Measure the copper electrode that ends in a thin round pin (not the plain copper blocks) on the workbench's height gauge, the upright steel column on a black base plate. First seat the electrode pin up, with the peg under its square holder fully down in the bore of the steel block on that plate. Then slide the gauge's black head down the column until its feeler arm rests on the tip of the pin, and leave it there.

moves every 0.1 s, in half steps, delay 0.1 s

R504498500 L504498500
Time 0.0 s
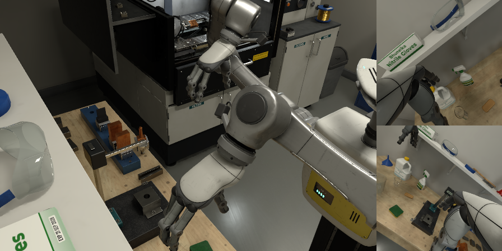C537 R520628465500600500417500444104t509490633i525612635m507613635r489613631e533634543 L505626348500600500583500556104t509510633i525388635m507387635r489387631e595602309

R498506506498506500500
R490518518496514502500
R480530530494522502500
R471542540492528502500e500564516
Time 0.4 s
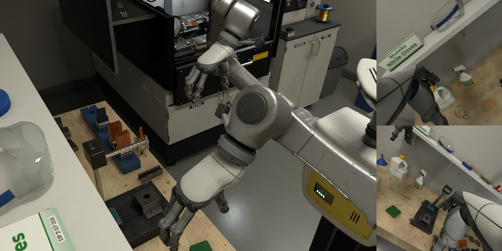C537 R518631468499600498413498450104t509490633i525612635m507613635r489613631e532638544 L505626347500600500583500556104t509510633i525388635m507387635r489387631e595602309

R465548547492532504500e514570526
R465550551492536504500e524568528
R467550550492538504500e534562530 L506498498
R467552548492536504500e546554531
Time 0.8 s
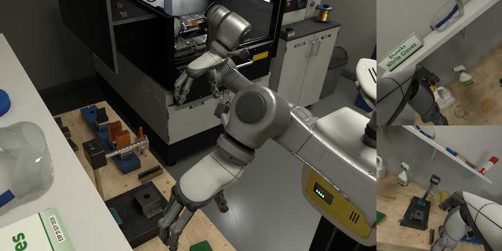C537 R509642478496600491404494474104t509490633i525612635m507613635r489613631e535653548 L505626348500600500583500556104t509510633i525388635m507387635r489387631e595602309

R465552549492536504500e554546531
R465552551492536504500e560540531
R465550551492536506500e566532531
R465550549492538506500e566522529
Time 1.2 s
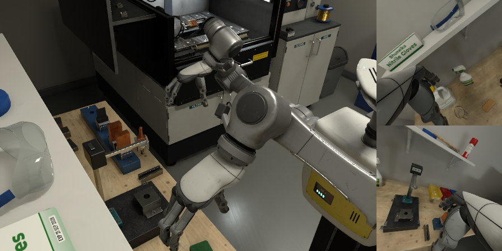C537 R500654488491599486400491501104t509490633i525612635m507613635r489613631e546664555 L505626348500600500583500556104t509510633i525388635m507387635r489387631e595602309

R465552549492538504500e566514527
R465552551492536504500e564508523
R465550551492536506500e550514515
R465552549492536506500
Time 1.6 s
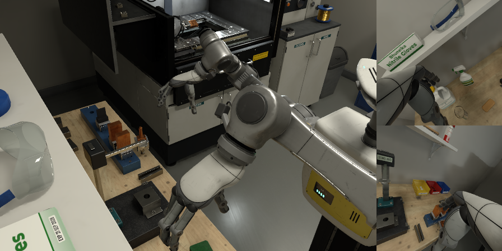C537 R491665499485597483405490529104t509490633i525612635m507613635r489613631e560667561 L505626348500600500583500556104t509510633i525388635m507387635r489387631e595602309

R465552549490536504500
R463552549490538504500
R463552549492538504500
R465552549492536506500
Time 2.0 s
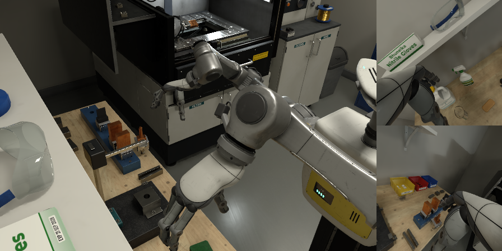C537 R482677510477595480417491555104t509490633i525612635m507613635r489613631e566673562 L505626348500600500583500556104t509510633i525388635m507387635r489387631e595602309

R465552549492536506500
R465550549492538504500
R465550549492536504500
R463552549492536504500
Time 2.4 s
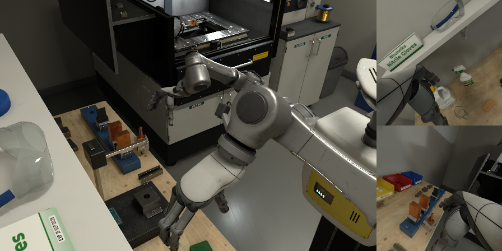C537 R473689521469593481435494576104t509490633i525612635m507613635r489613631e568677562 L505626348500600500583500556104t509510633i525388635m507387635r489387631e595602309

R465552547492536504500
R465548545492536504500
R471540538492530504500
R478528528496522504500e486518492
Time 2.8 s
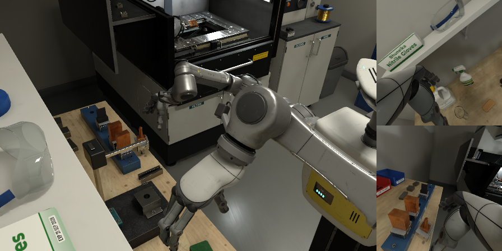C537 R465700531463591484457499590104t509490633i525612635m507613635r489613631e565680561 L505626348500600500583500556104t509510633i525388635m507387635r489387631e595602309

R490516516498514502500
R498504506
hold
hold
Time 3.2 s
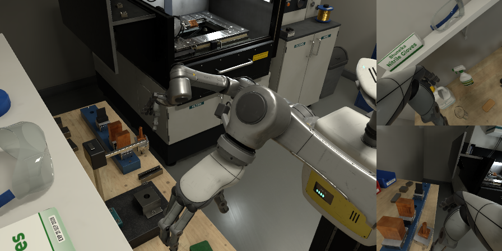C537 R462703534461591485465500594104t509490633i525612635m507613635r489613631e564683560 L505626347500600500583500556104t509510633i525388635m507387635r489387631e595602309

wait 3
R506496498
hold
hold
R502500500
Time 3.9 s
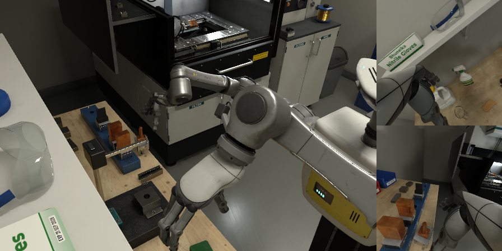C537 R462703534461591485465500594104t509490633i525612635m507613635r489613631e564683560 L505626348500600500583500556104t509510633i525388635m507387635r489387631e595602309

R496516498t501504501i500496501m500496500r500496500
R490532494t501507501i500493501m500493500r500493500
R484542492t501509500i500491500m500490500r500490500
R482546492500502502500t502510500i500491499m500490500r500490500
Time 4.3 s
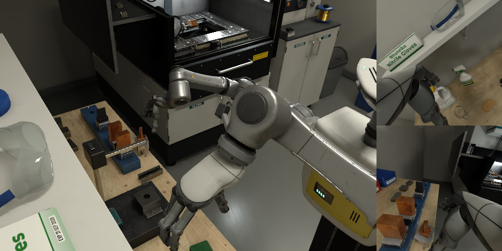C537 R461707533461591485465500594098t509494634i525608636m506609635r489609631e563684559 L505626348500600500583500556104t509510633i525388635m507387635r489387631e595602309

R484546492t500503500i500499500m500499500r500495500
R486544492t501517501i500491501m500494500r500496500
R484544490t500502500i500497500m500497500e486524488
R484546492t500505500i500497500m500498500r500497500e486528486
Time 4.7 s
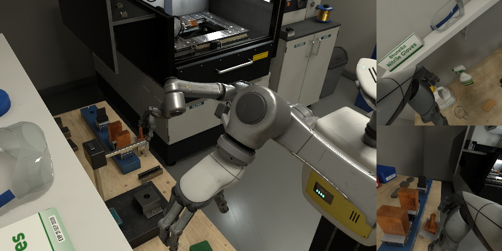C537 R456718532460591486466500594079t511505635i525600636m506601635r489600631e561687558 L505626348500600500583500556104t509510633i525388635m507387635r489387631e595602309

R486542492t500516498i499491499m500494499r500494500
R490534494t500499499i500499499m500497500r500497500
R496518496t500498499i500498499m500495500r500496500
Rt499496500i501498500m500495501r500495500
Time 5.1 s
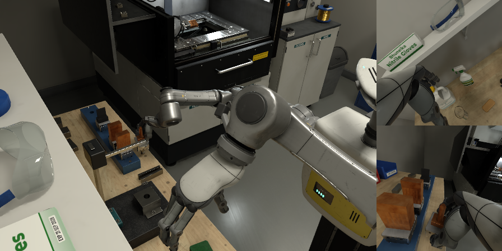C537 R452728530460591486466500594059t513517634i524591635m506594635r489594631e558692555 L505626348500600500583500556104t509510633i525388635m507387635r489387631e595602309

Rm500495500
Rt500508500i500495500m500499500r500495500
Rt501520497i499490499m500496499r500495500
Rt500501500i500498500m500497500r500498500
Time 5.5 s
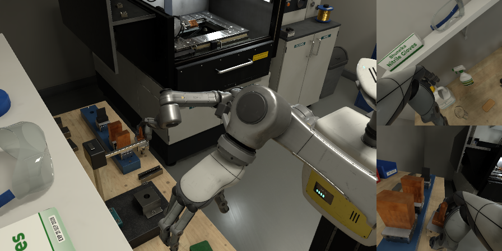C537 R452728530460591486466500594059t513514634i525588635m506590635r489589631e558692555 L505626348500600500583500556104t509510633i525388635m507387635r489387631e595602309

Rt499497500m500495500r500496500
Rm500496500r500499500
Rm500495500
Rt500502500i500499500m500499500r500499500
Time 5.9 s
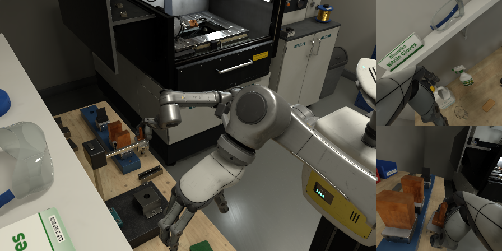C537 R452728530460591486466500594053t513517634i525586635m506585635r489585631e558692555 L505626348500600500583500556104t509510633i525388635m507387635r489387631e595602309

Rt501517498i499490499m500496499r500498500
Rt503532493i499483497m500492498r500496499
Rt503537489i499480496m500488497r500494499
Rt503535490
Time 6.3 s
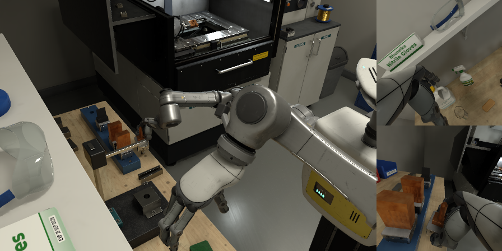C537 R452729530460591486466500594047t514521634i525584635m507584635r489585631e558692555 L505626348500600500583500556104t509510633i525388635m507387635r489387631e595602309

Rt503536489i498478496m500486497r500494499
Rt503536489
Rt503537489
R502494500t503537488
R502478500t503537488
R502456498t503538488
R504436498t503537488
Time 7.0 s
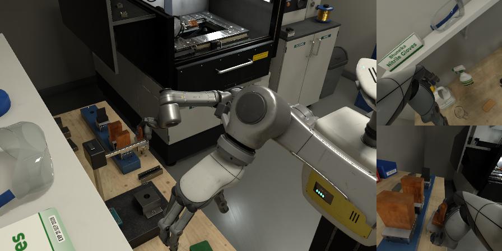C537 R452728530460591486466500594047t514520634i525583635m507583635r489584631e558691555 L505626348500600500583500556104t509510633i525388635m507387635r489387631e595602309

R506424498t503537488e484472502
R506430500t503537488
R504444498t503537488
R504466500t503537488
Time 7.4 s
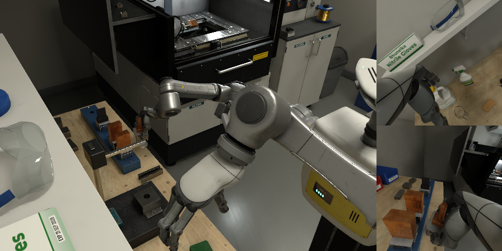C537 R452714530460591486466500594047t514520634i525583635m507584635r489584631e556686556 L505626348500600500583500556104t509510633i525388635m507387635r489387631e595602309

R504484500t503537488
R504492500t503537488
Rt502537488
Rt502537488
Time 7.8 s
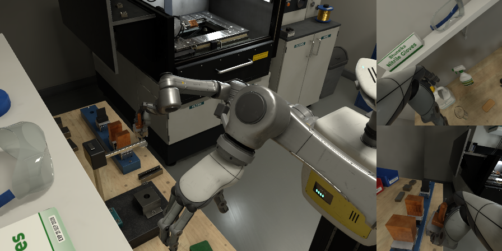C537 R452711530460591486466500594047t514520634i525583635m507584635r489584631e555684557 L504626348500600500583500556104t509510633i525388635m507387635r489387631e595602309

Rt502537488
Rt502537488
R506492498t502537488
Rt502537488
Rt502537488i499479495
Rt502537488
Rt502537488
R504482498t502537488
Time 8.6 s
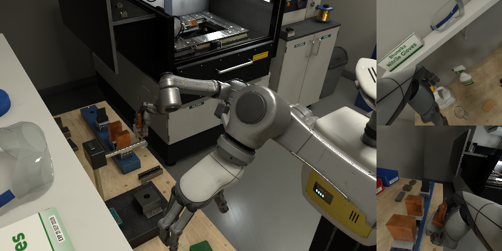C537 R452711530460591486466500594047t514520634i525583635m507583635r489584631e556684557 L505626348500600500583500556104t509510633i525388635m507387635r489387631e595602309

R504462496t502537488
R506438494500498500500t502537488
R508414492500496500500t502537488e480470498
R508398488500492500500t502538488
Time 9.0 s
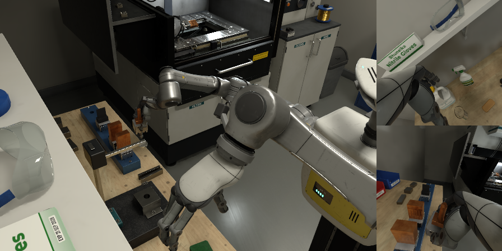C537 R453702529461591485465500594047t514520634i525583635m507583635r489584631e554681557 L504626348500600500583500556104t509510633i525388635m507387635r489387631e595602309

R506392480500484500500t502538488
R504404474500478500500t502538488
R504436468500470500500t502538488
R504466466500464500500t502538488m499487496
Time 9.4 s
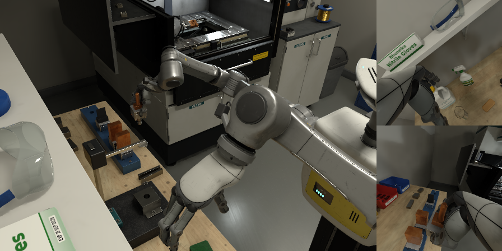C537 R453683524463591480453500588047t514520634i525583635m507583635r489584631e551673557 L505626348500600500583500556104t509510633i525388635m507387635r489387631e595602309

R504484466500464502500t502538488
R504490466500464502500t502538488
R504494466500462500500t502538488
R503494464500462500500t501538488
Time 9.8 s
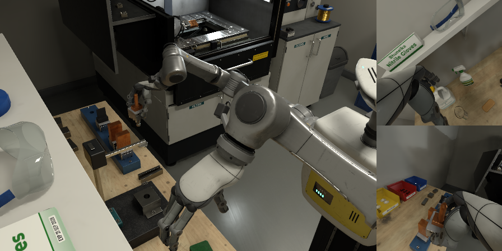C537 R453680516470591471430500572047t514520634i525583635m506583635r489584631e551674557 L505626348500600500583500556104t509510633i525388635m507387635r489387631e595602309

R503494464500462502500t501538488
R502494466498464502500t501538488r500495500e494520494
R502494466498464500500t501538488
R501494464498462500500t501538488
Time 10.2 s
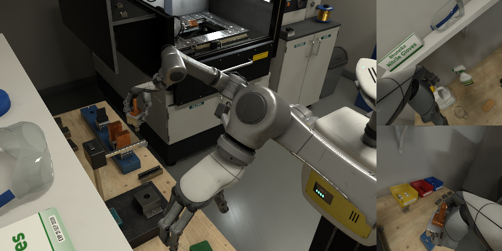C537 R453681508479591464413500549047t514520634i525583635m506583635r489584631e551677556 L505626348500600500583500556104t509510633i525388635m507387635r489387631e595602309

R501492464500462502500t501538488r500494499
R501492464500464502500t501538488
R503494464498464500500t501538488
R503494464498464500500t501538488
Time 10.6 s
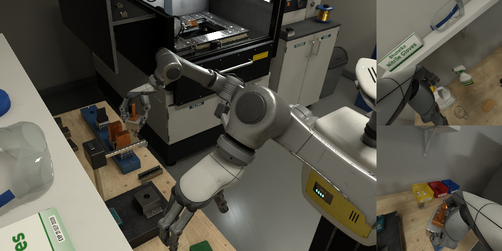C537 R453680500490591459403500523047t514520634i525583635m506583635r489584631e548678555 L505626348500600500583500556104t509510633i525388635m507387635r489387631e595602309

R501494464500464502500t501538488
R501494464500464500500t501538488
R501494462498462500500t501538488
R503496458498462500500t501538488
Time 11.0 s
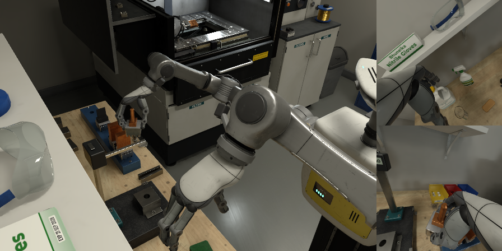C537 R453681492502591458400500495047t514520634i525583635m506583635r489584631e544678552 L505626348500600500583500556104t509510633i525388635m507387635r489387631e595602309

R507502450500464502500t501538488e468512478
R515510436500466502500t501538488e468516476
R525520420500466500500t500538488
R531528412500468500500t500538488
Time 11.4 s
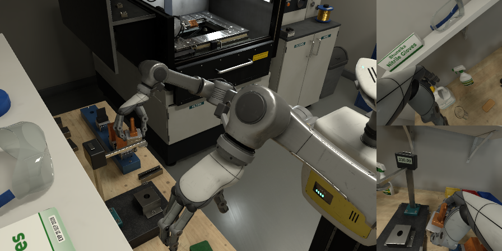C537 R455684480513591460405500468047t514520634i525583635m506583635r489584631e537680548 L504626348500600500583500556104t509510633i525388635m507387635r489387631e595602309

R535534407498474500500t500538488
R539538407498478500500t500538488
R539538409498480500500t500538488
R535534419498482500500t500538488
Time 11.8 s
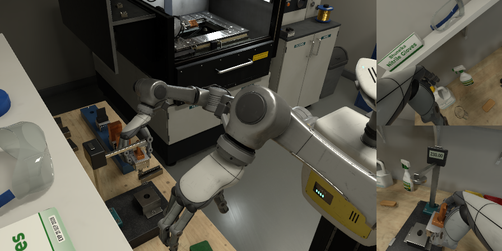C537 R463693460521591464414500450047t514520634i525583635m506583635r489584631e532684543 L505626347500600500583500556104t509510633i525388635m507387635r489387631e595602309

R529530436498488500500t500538488r501494499
R523524456500492500500t500538488
R516518476t500538488
R510508490t500538488
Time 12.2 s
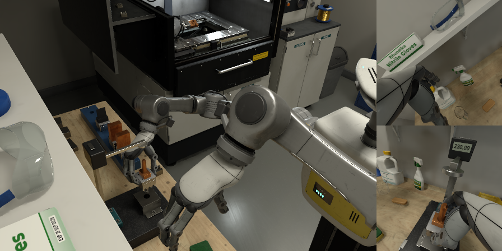C537 R468700447524591466418500442047t514520634i525583635m506583635r489584631e529688539 L505626347500600500583500556104t509510633i525388635m507387635r489387631e595602309

R506500498t500538488
Rt500538488
Rt500538488
Rt500538488
Rt500538488
Rt500538488
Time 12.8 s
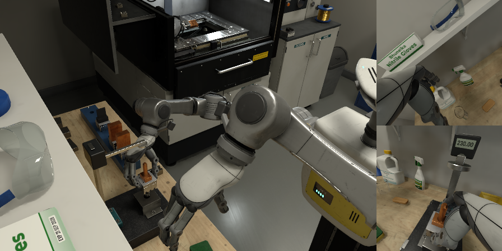C537 R468702447524591466418500442047t514520634i525583635m506583635r489584631e529689539 L505626347500600500583500556104t509510633i525388635m507387635r489387631e595602309

Rt499538488
R502494504500502502500t499538488
R500496504502504502500t499538488
R500498504t499538488
R502502502502502502500t499538488
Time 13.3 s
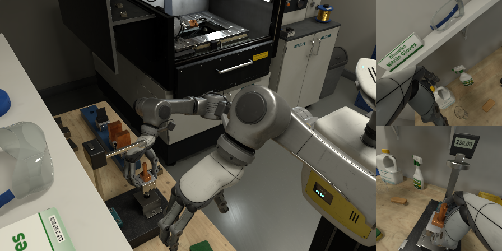C537 R468702447523591466417500444047t514520634i525583635m506583635r489584631e529689539 L505626348500600500583500556104t509510633i525388635m507387635r489387631e595602309

R502512502t499538488r500494499
R504518502t499538488
R504520500t499538488
R504520500t499538488m500487497e502522492
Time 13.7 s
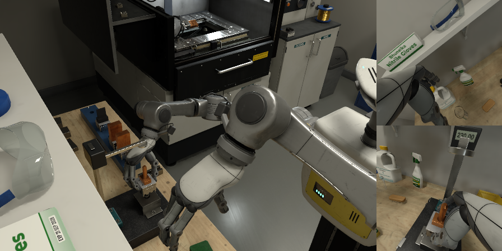C537 R467707448522591466417500444047t514520634i525583635m506583635r489584631e530691540 L505626348500600500583500556104t509510633i525388635m507387635r489387631e595602309

R504520500t499538488
R504520500t499538488
R504518500t499538487
R504514500t499538487
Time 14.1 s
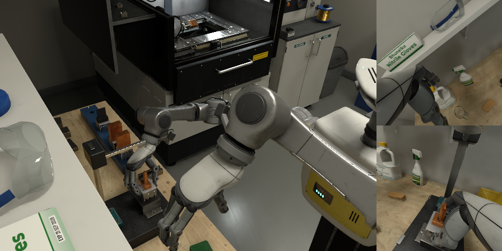C537 R467712448522591466417500444047t514520634i525583635m506583636r489584631e532695539 L505626348500600500583500556104t509510633i525388635m507387635r489387631e595602309

Rt499538487
Rt499538488
Rt499538488
Rt499538488
R504498500t499522495i499489498m500493498r500497500 L502502508504500502500t500497501i500503501m500503500r500503500
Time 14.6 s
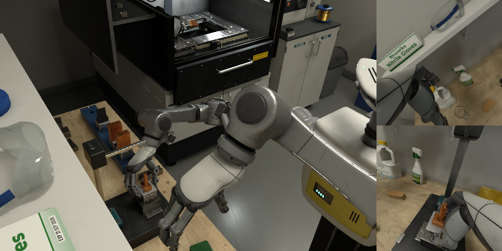C537 R467714448522591466417500444047t514520634i525583635m506583635r489584631e533696539 L505626347500600500583500556104t509510633i525388635m507387635r489387631e595602309

Rt500502500i500499500m500499500r500499500 L494508528510500508500t501494501i500507501m500507500r500507500
R504496500t500499500i500501500m500501500r500501500 L487516550516500512500t501491500i500509500m500509500r500509500
R502496500 L479524572524500516500t502490500i500510499m500510500r500510500
R498488506t500501500i500501500m500501500r500501500 L473530584528500520500t501492499i500508499m500505500r500505500
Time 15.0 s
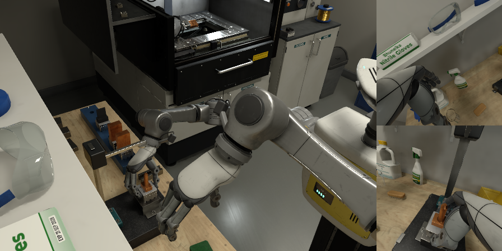C537 R468714448522592466417499444051t513517634i525584635m506585636r489585632e533696539 L502629356494599509583500556089t510501634i525397636m506396635r489395631e593604309

R492472516t500500499i500501500m500501500r500501500 L467532588530500520500t501497500i500503500m500505500r500505500
R486452528t499497500i500504500m500505500r500504500 L461528589530500520500t500497500i500502500m500502500r500504500e460538517
R479436538500502500500t499491500i500508500m500507500r500508500 L451524585530500520500t500490501i500506501m500504500e456538523
R471426550500506500500t498491500i500510500m500509500r500510500 L441522579528500520500t500499500i500501500m500502500
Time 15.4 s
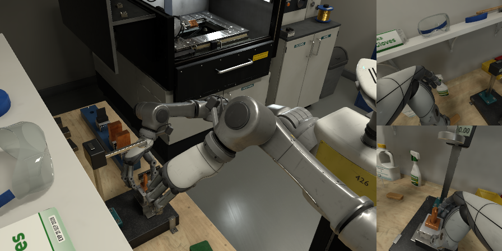C537 R464707452522591466417499444056t513515634i525587635m506588636r489588632e532693540 L492635376480593530583500556077t511495634i525403635m506401635r489402631e586611312

R465426561500510500500t499491500i500510500m500510500r500510500 L433518573526500518500
R461434567500518500500t499492500i500510500m500510500r500510500 L427514569524500516500
R459442573500524500500t499491500i499510500m500510500r500511500 L421510565522500516500
R459450575500528500500i499506500r500506500 L419508561520500516500e451540559
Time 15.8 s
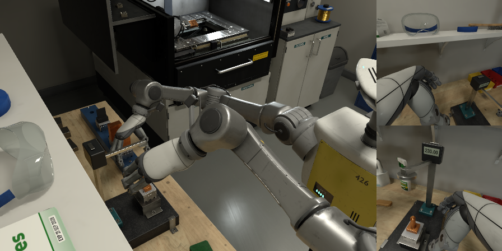C537 R455692466519591464411499454082t511503634i525601636m506601636r489601632e531684543 L476639393470583546583499556075t511494634i525403635m506403635r489403631e575620319

R459452573502530500500i500501500m500502500 L419506561520500518500e453538565
R465460563502526500500i500498500m500499500r500499499 L419506559520498518500e455538571
R473470546502520502500 L421508555520498516500
R484480530502514502500 L431506549518498514500
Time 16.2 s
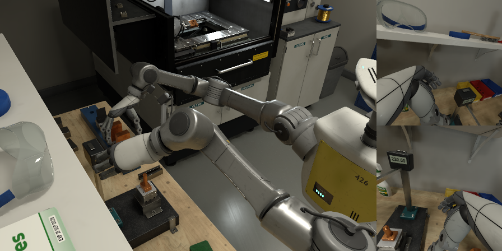C537 R446683481511591460404500472090t510498634i525604636m506604636r489605631e532676545 L456641407462572558583499555075t511495634i525403635m506403635r489403631e565628333

R496490512 L449504537514498512500
L468502522510498508500
R504496498500500500500 L488498508
hold
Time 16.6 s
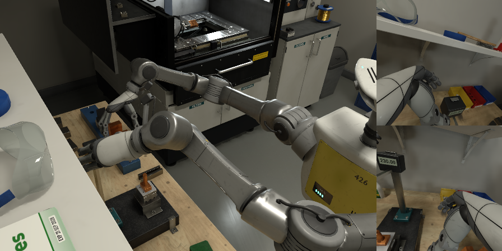C537 R444681483509591461403500476089t510498634i525603636m506604636r489605631e532674546 L446642414458565564583499555075t511495634i525403635m506403635r489403631e559634344

hold
L504498500500500502500
hold
hold
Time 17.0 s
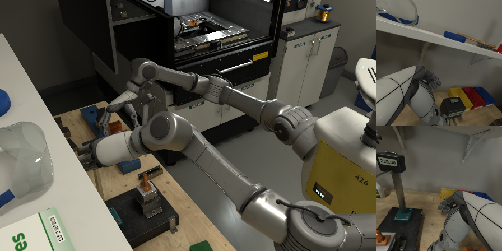C537 R444681483509591460403500476089t510498634i525603636m506604636r489605631e532674546 L445641414457564564583500556075t511495634i525403635m506403635r489403631e559634345

hold
L506498498
L508496496
L508494496
hold
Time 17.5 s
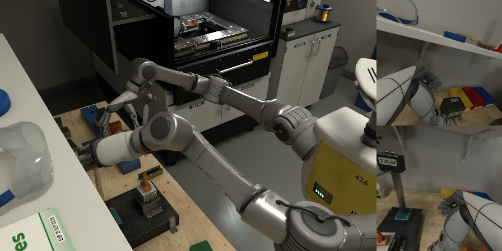C537 R444681483510591460403500476089t510498634i525603636m506604636r489605631e532674546 L446641414457564564583500556075t511495634i525403635m506403635r489403631e559634344

hold
R504498500
hold
L502504506t501496500i500504500m500504500r500504500
L494516518t501495500i500505500m500505500r500505500
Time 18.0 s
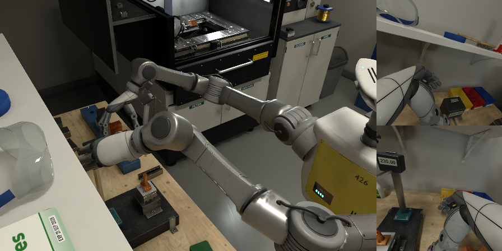C537 R444681483510591460403500476089t510498634i525603636m506604636r489605631e532674546 L446641414457564564583500556075t511495634i525404635m506403635r489403631e559634344

L486526526t501495500i500506500m500505500r500505500
L484528530t500499500i500501500m500501500r500504500
L484530532t500491500i500505500m500503500e489512548
L484530532t500499500i500502500m500501500r500501500
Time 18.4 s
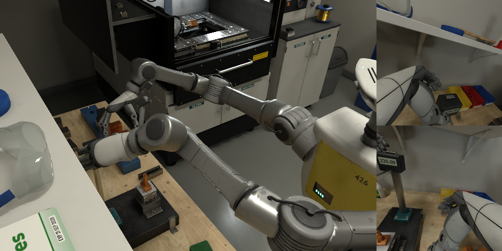C537 R444682483510591460403500476089t510498634i525603636m506604636r489605631e532674546 L442647420458564564583499555065t512490634i525409635m506408635r489409631e557637350

L484526528t500497500i500505500m500505500r500504500
L486526524t501496500i500505500m500505500r500505500e495500548
L492518518t501496500i500505500m500505500r500505500e499492536
Lt501496500i500505500m500505500r500505500
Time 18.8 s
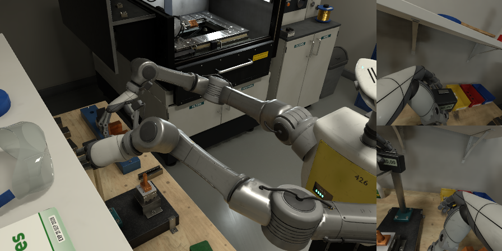C537 R444681483509591460403500476089t510498634i525603636m506604636r489605631e532674546 L437654426458564564583500555053t513484634i525415635m506414635r489414631e555638359

Lt501497500i500505500m500505500r500505500
Lt501496500i500505500m500505500r500505500
Li500505500m500505500r500505500
Lt501496500i500499500m500505500r500505500
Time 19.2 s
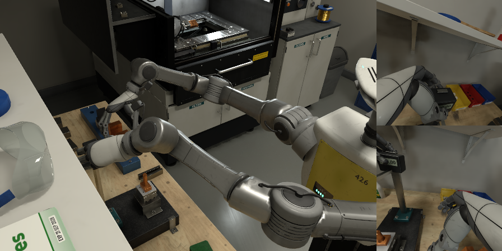C537 R444681483510591461403500476089t510498634i525603636m506604636r489605631e532674546 L437654427457564564583500556043t514480634i525421635m506420635r489420631e555638360

Li500499500m500505500r500505500
Lt501496500m500499500r500499500
Lt500492499i500506499m500503499r500502499
Lt501481496i499513498m500507498r500504499
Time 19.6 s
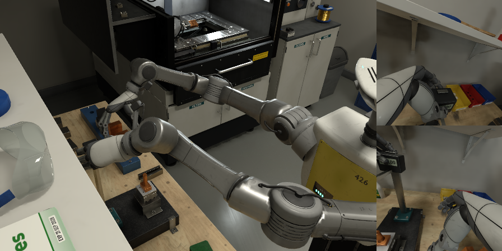C537 R444681483510591460403500476089t510498634i525603636m506604636r489605631e532674546 L437654427457564564583500556040t514477634i525420635m506421636r489421632e555638360

Lt502471491i498518495m500512496r500506499
Lt502471491
Lt502470491i499518496m500512497
L506510500t502471491
L506530502t502471491r500506499e500506506
L506550502t502471490m499512496e498506504
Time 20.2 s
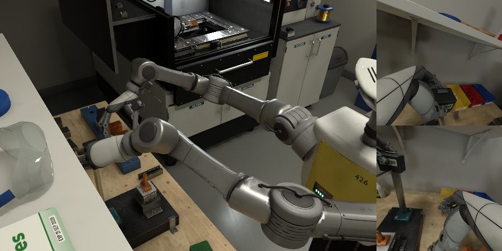C537 R444681483509591460403500476089t510498634i525603636m506604636r489605631e532674546 L437655426457564564583500556036t514475634i525423635m507423636r489422631e555638360

L506558502t502471491e500506502
L506564502t502471491e500502506
L506564502t502471491e498500512
L506564502t502470490e496514512
